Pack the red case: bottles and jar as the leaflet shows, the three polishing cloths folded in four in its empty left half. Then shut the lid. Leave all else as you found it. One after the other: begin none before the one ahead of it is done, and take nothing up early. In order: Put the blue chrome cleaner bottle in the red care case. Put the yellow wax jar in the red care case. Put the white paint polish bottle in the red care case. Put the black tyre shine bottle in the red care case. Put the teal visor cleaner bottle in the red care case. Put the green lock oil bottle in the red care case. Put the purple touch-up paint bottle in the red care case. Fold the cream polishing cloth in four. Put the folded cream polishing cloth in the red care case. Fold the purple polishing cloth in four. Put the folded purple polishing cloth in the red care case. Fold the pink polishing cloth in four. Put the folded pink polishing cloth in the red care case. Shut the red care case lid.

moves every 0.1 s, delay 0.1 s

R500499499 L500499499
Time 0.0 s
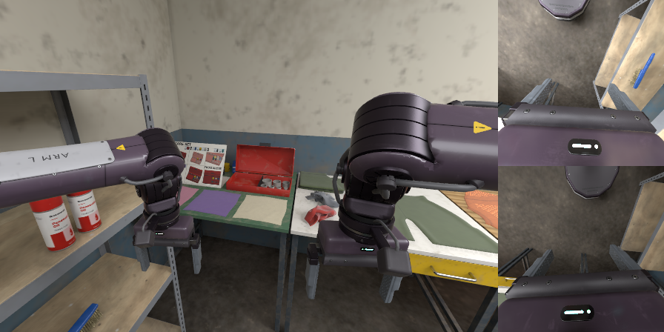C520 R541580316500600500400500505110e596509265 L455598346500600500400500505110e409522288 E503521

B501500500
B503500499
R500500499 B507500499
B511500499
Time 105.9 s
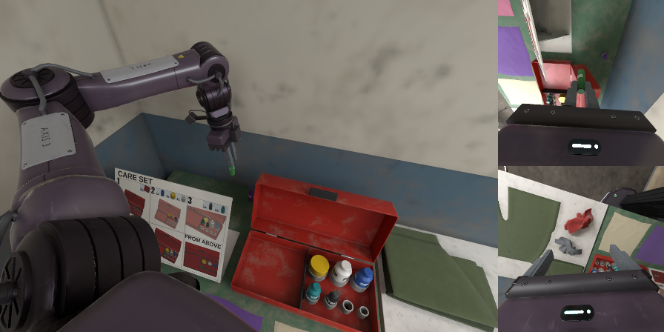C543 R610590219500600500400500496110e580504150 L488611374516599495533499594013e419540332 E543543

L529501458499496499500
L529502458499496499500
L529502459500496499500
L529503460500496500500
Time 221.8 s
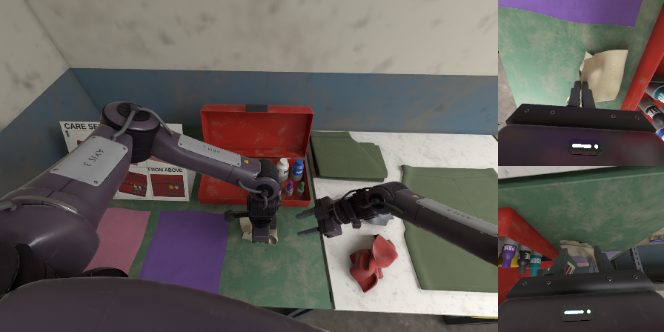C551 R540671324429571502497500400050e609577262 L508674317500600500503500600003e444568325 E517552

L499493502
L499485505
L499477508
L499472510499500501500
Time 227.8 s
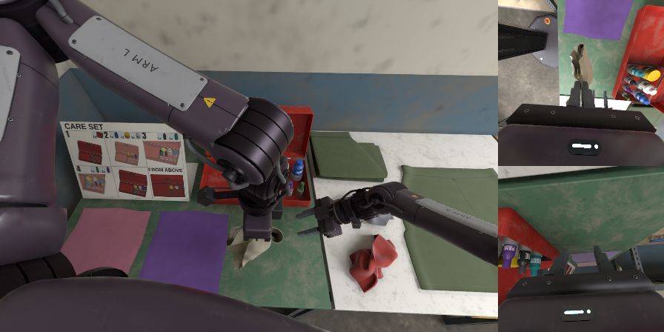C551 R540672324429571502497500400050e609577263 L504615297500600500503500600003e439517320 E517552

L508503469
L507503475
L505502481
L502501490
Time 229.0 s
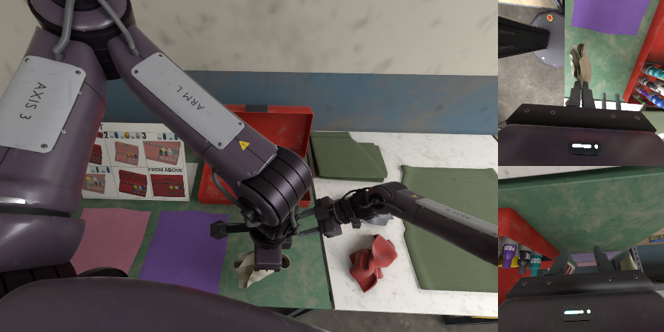C551 R540672324429571502497500400050e609577263 L508629290500600500503500600003e453524323 E517552

L499519519
L499519519
L500520518
L500520519
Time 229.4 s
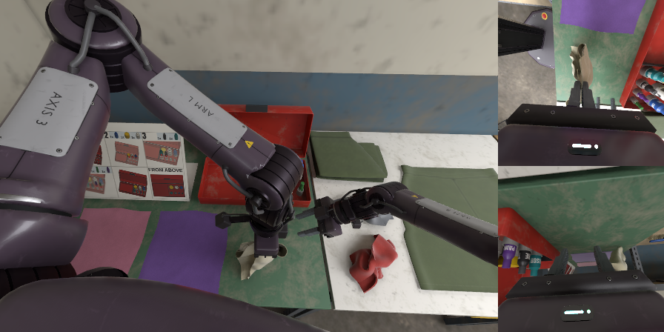C551 R540672324429571503497500400050e609577262 L509638298500600499503501600003e451530325 E517552

L500519519
L500519519
L499519519
L500519519
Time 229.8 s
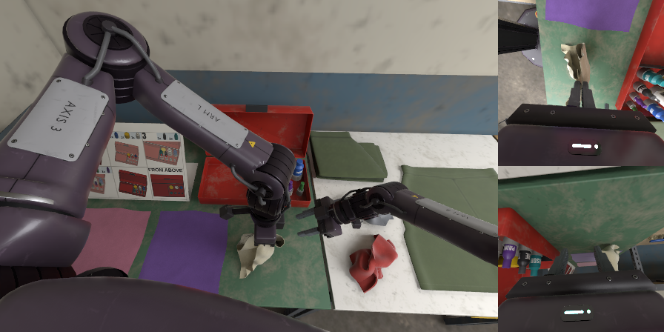C551 R540672324429571503497500400050e609577262 L509647307500600500503500600003e451535326 E517552

L500519518
L500520518
L500520518
L500520518
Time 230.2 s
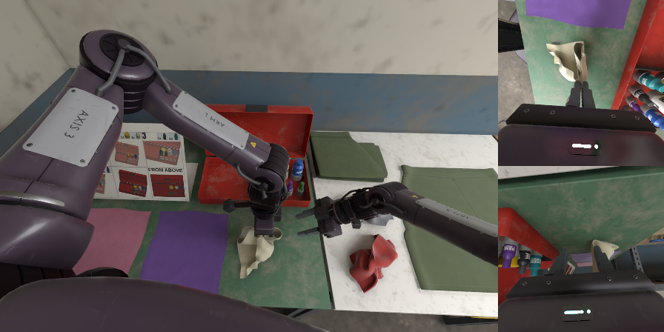C551 R540672324429571503497500400050e609577262 L509656316500600500503500600003e451541327 E517552

L500520518e500523501
L500520518e497526501
L499520518e501520500
L500519519e503517499
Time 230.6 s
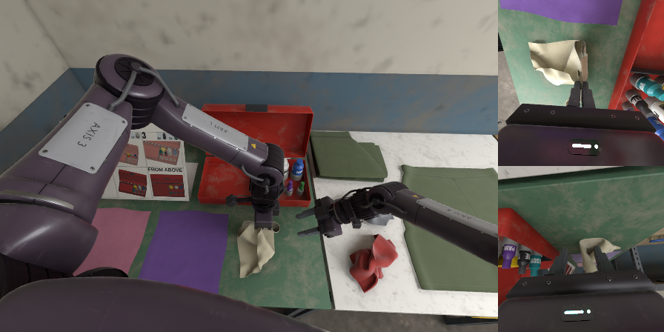C551 R540671324429571503497500400050e609577262 L510665324500600499503501600003e451549327 E517552

L501520518e501522498
L500521518e503522498
L499520518
L500519518
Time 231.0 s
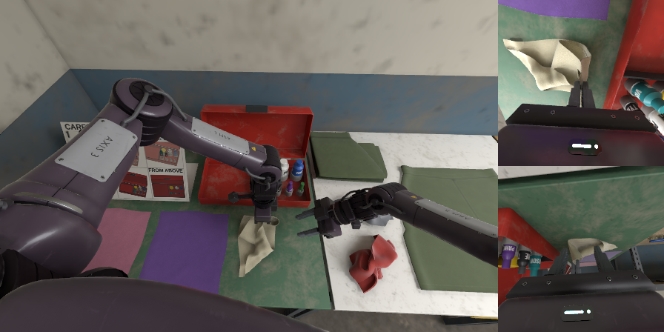C551 R540672324429571502497500400050e609577262 L510675333500600500503500600003e452558327 E517552

L501519517e507521496
L500516514e505520496
L499511510e506512497
Le504505498
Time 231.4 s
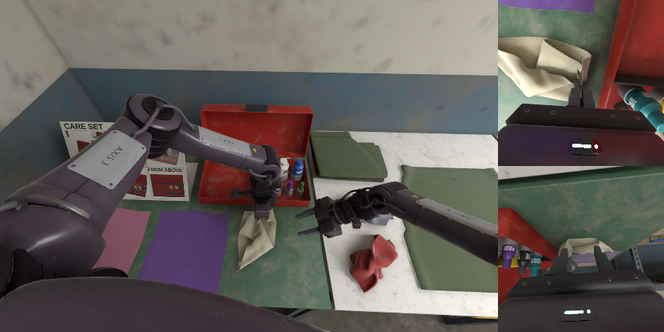C551 R540671324429571502497500400050e609577262 L510682340500600499503501600003e454565325 E517552

L499501500
L499499500501500500500
L499499499
hold
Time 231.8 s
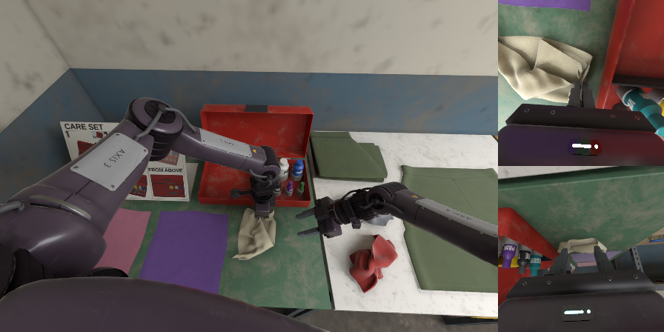C551 R540672324429571502497500400050e609577262 L510684341500600500503500600003e455566325 E517552

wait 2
L499499499500500500514
L498499500500500500515
hold
L497499500
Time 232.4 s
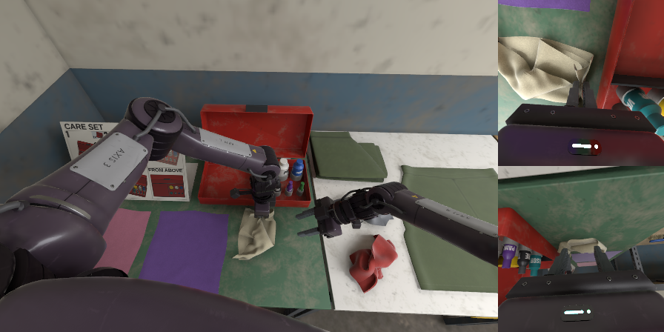C551 R540672324429571502497500400050e609577262 L510684341500600500503500600015e454566325 E517552

L495498500
L492498500
L488497500
L485497501
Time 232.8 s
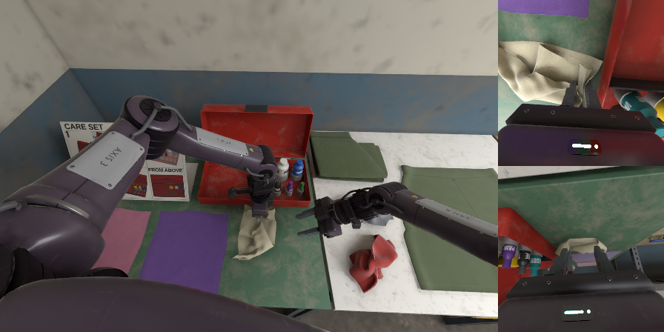C551 R540672324429570502497500400050e609577262 L508683341500600500503500600018e453566325 E517552

L484497502500500500505
L484498501
L487498501
L491498500
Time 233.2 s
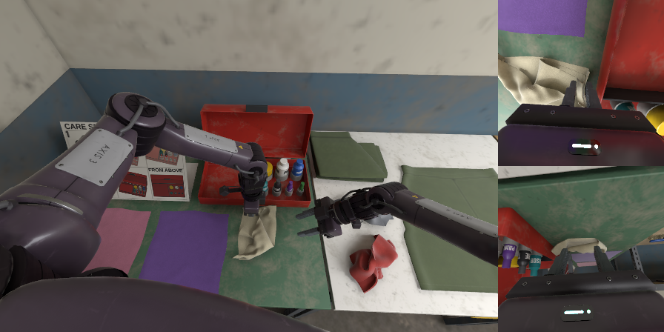C551 R540672324429571502497500400050e609577262 L501682342500600500503500600018e447564326 E517552

hold
L499499500500500500497
hold
hold
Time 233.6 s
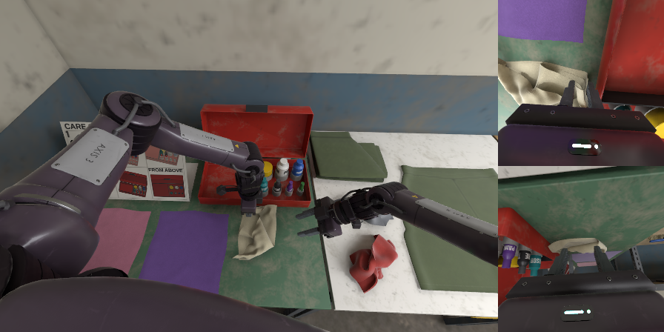C551 R540672324429571502497500400050e609577262 L500682343500600500503500600023e445564326 E517552

hold
hold
hold
hold
L494501499500501500497
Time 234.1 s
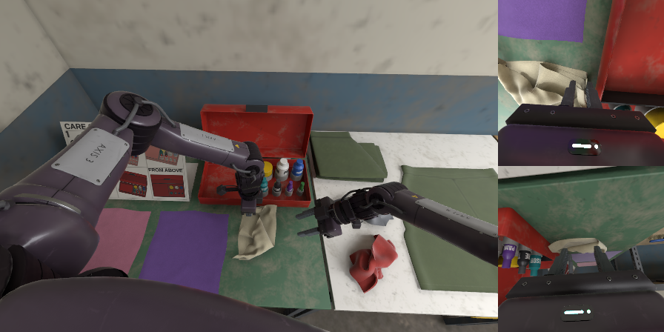C551 R540672324429571502497500400050e609577262 L500682343500600500503500600020e445564326 E517552

L489502499500501500492
L488502500
L489501501
hold
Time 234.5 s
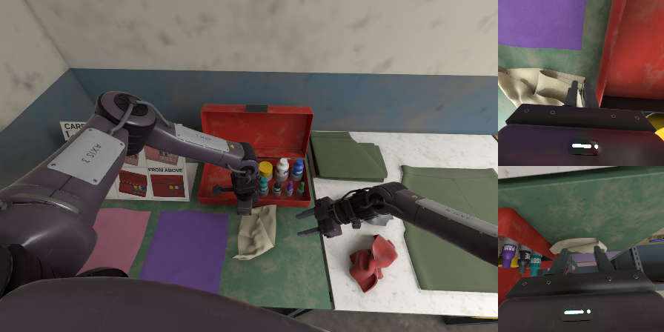C551 R540672324429571502497500400050e609577262 L496683343500600500504500600012e443564326 E517552

hold
L499499499
L499499499500500500488
hold
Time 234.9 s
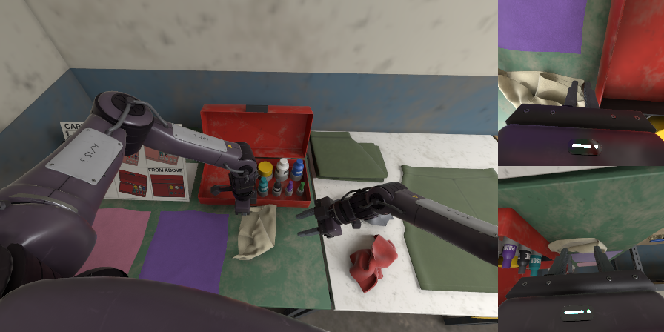C551 R540672324429571502497500400050e609577262 L495683343500600500504500600012e441564326 E517552

hold
hold
hold
L499500499
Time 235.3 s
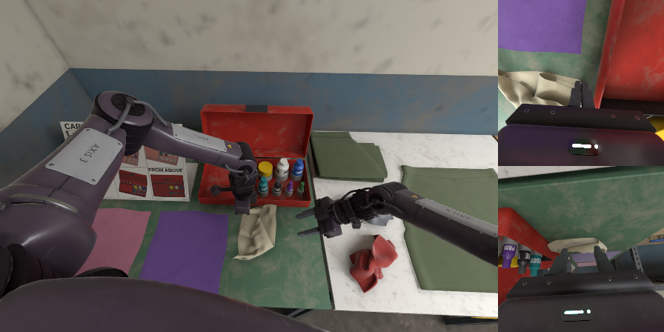C551 R540672324429571502497500400050e609577262 L495683343500600500504500600002e441564326 E517552

hold
hold
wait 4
L500494497
L501487495
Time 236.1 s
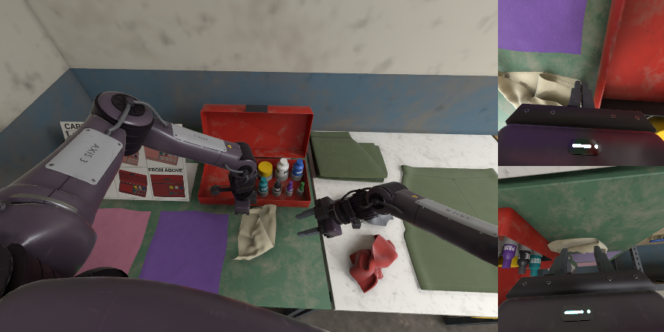C551 R540672324429571502497500400050e609577262 L495683343500600500504500600002e441564326 E517552

L503481493
L504477490
L504474489
L503475490
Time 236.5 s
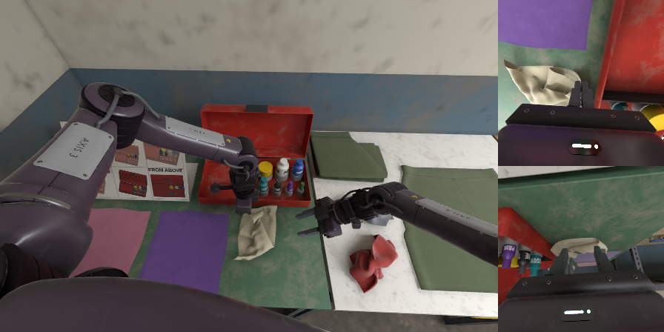C551 R540672324429571502497500400050e609577262 L496674340500600500504500600002e439560326 E517552

L503480492
L501486494
L501492496500499500500
hold
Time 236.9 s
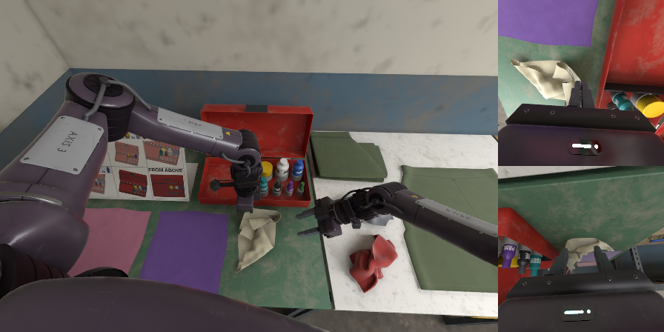C551 R540672324429571502497500400050e609577262 L497666337500600500504500600002e437555327 E517552

hold
hold
hold
hold
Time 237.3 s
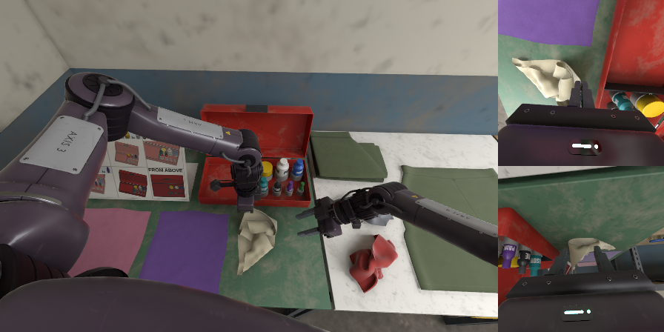C551 R540672324429571502497500400050e609577262 L497666337500600500503500600002e437555327 E517552

hold
hold
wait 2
R502495498500500501506 L500493496
R505490498500500502507 L501486493
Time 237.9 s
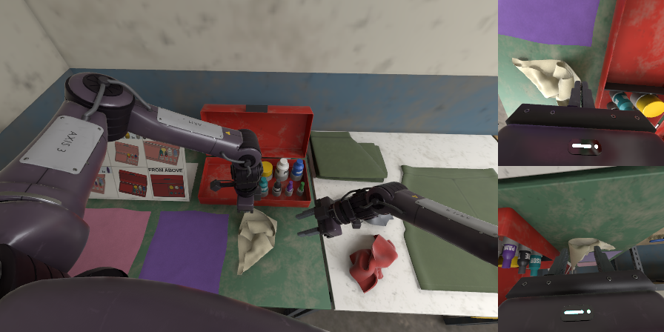C551 R541672324429570502497500400050e609577262 L497666337500600500503500600002e437555326 E517552

R508485498500500503500 L502479490
R510481498500500505505 L503473486
R511479498500500505500 L503471485
R511479498500500505504 L503471486
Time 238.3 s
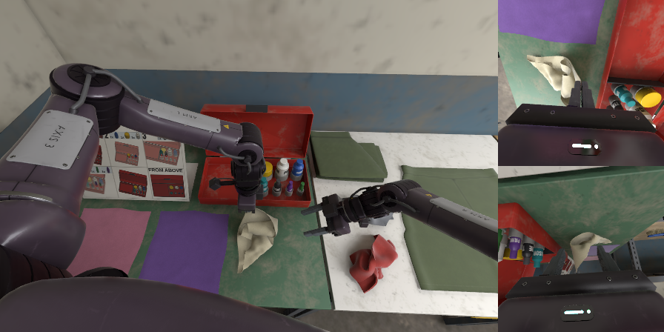C551 R545665324425566503497500400061e612575260 L499656332500600500503500600002e434551326 E517552

R510480498500500505500 L503471486e500483500
R510481497500500505505 L502471487
R509483498500500505500 L502471489
R507485498500500506500 L501471491
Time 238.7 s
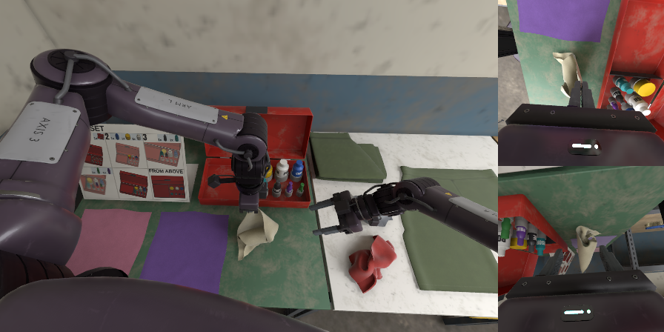C551 R550658323420561503496500400070e616572256 L500645326500600500503500600002e433546326 E517552

R505485499501500507500 L500468495e501474496
R504487498500500507500 L499468496e502470495
R503488498500500508500 L499468497e500471494
R502489499501500508500 L499468499e500472493
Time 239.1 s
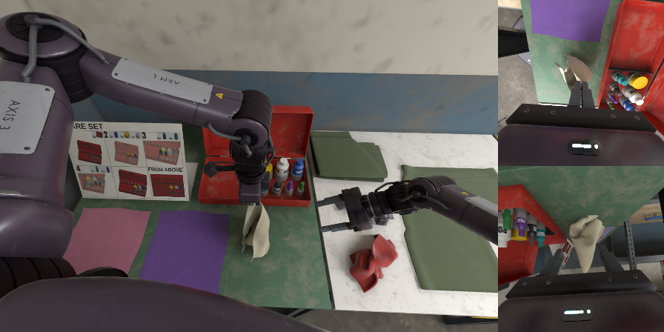C551 R552650323415552503496500400070e618571254 L501629324500600500503500600002e432535325 E517552

R500493498500500508500 L498469499e498479493
R500492499500500508500 L498468499e498478492
R500492499500500508500 L498468499e499474490
R501492499501500508500 L499468499e500472488
